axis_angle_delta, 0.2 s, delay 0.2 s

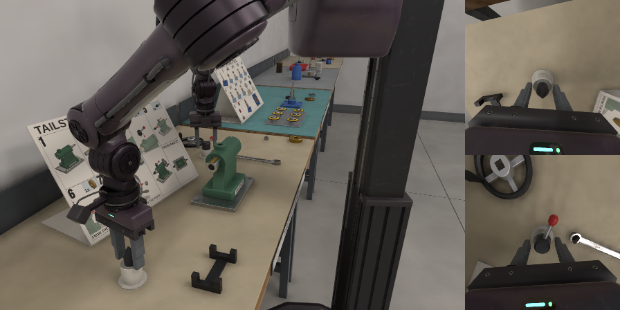R 387 -357 47, 0 0 -100, -99 -17 0, 50. L 449 291 57, 0 0 -100, 86 -51 0, 43. Base. Camera 212 817 494, 6 -92 -38, -100 -7 0

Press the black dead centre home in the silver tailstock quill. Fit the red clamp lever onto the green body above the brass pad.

right position: 0.0 0.0 0.0; rotation: 0.12 0.22 -0.97 0.3; gripper: 1.0
left position: 0.0 0.0 -0.1; gripper: 0.3
